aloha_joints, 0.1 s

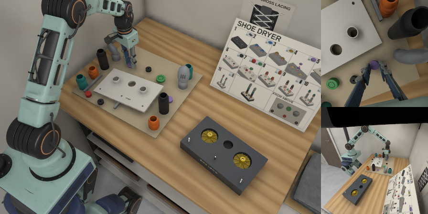R joints -9 45 2 84 -2 51 24, 596 101 836, 0 0 -100, 21 98 0, 29. Torso joints 305. Base. Camera -115 -528 1746, 49 33 -81, 52 -86 -4
[-0.156, 0.791, 0.031, 1.457, -0.028, 0.892, 0.410, 0.21, 0.305, 0.000, 0.000, 0.000]

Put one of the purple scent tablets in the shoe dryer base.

[-0.156, 0.784, 0.031, 1.457, -0.028, 0.899, 0.410, 0.15, 0.305, 0.000, 0.000, 0.000]
